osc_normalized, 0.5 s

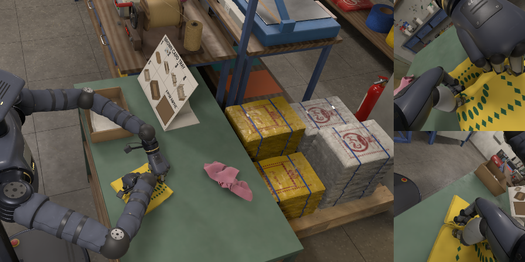R 463 -78 857, 0 2 -100, -26 97 2, 1, tips 14 31 124, 25 47 124, 5 49 126, -10 42 57, -22 41 51. L 589 -44 857, 0 -2 -100, -27 96 -2, 0, tips 13 -35 125, 26 -48 125, 5 -51 125, -10 -42 57, -22 -42 51. Base. Camera 226 -1038 2270, 32 62 -72, 93 -36 11

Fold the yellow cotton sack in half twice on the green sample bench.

[0.000, 0.000, 0.235, 0.000, 0.000, 0.000, 1.00, 0.000, 0.000, 0.000, 0.000, 0.000, 0.000, 0.000, 0.000, 0.000, 0.000, 0.000, 0.000, 0.000, 0.000, 0.000, 0.004, -0.002, 0.233, 0.000, 0.000, 0.000, 1.00, 0.000, 0.000, 0.000, 0.000, 0.000, 0.000, 0.000, 0.000, 0.000, 0.001, -0.006, -0.007, 0.000, 0.000, 0.000, 0.000, 0.000, 0.000]
